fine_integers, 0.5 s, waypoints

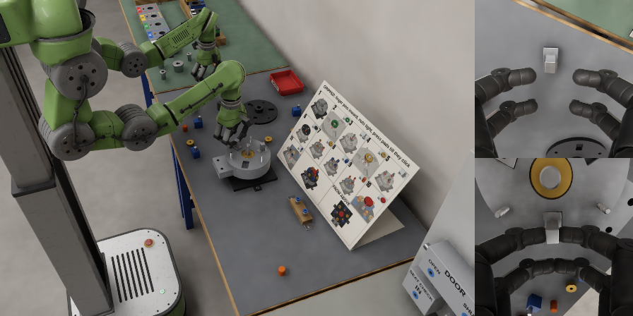R 473 -93 91, 0 0 -100, -88 -48 0, 7, tips 18 -12 131, 18 11 131, -18 6 130, -18 -6 130. L 527 312 53, 0 0 -100, 94 33 0, 33, tips 19 25 131, 18 -25 131, -18 -25 131, -18 25 131. Base. Camera 135 -1057 1012, 25 67 -70, 94 -35 -1
47305,-9330,9091,26985,-16085,28,695,1844,-1225,13095,1842,1070,13100,-1842,590,12962,-1842,-584,12955,52715,31165,5334,18133,25624,-44,3347,1855,2485,13093,1842,-2462,13129,-1842,-2457,13102,-1842,2469,13095,0,0,0

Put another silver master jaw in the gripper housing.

47360,-9302,8684,26988,-16094,52,0,1844,-602,12760,1842,71,12586,-1842,-78,12582,-1842,82,12575,52689,31190,5346,18135,25627,-26,3378,1853,2480,13093,1842,-2469,13121,-1842,-2420,13092,-1842,2486,13090,15,-4,0
